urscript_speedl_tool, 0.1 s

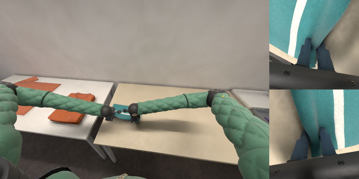R 2 726 422, 2 98 18, 12 -18 98, 23. L -194 726 466, 6 91 41, -12 41 -90, 14. Base. Camera 744, 0 66 75, 100 0 0

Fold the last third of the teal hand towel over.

speedl(in_tool([-0.003, 0.012, 0.010, -0.17, -0.07, -0.01]), a=5) # right
rq_move(219) # right
speedl(in_tool([0.000, 0.000, 0.000, 0.00, 0.00, 0.00]), a=5) # left
rq_move(240) # left
set_base([0.000, 0.000, 0.00])
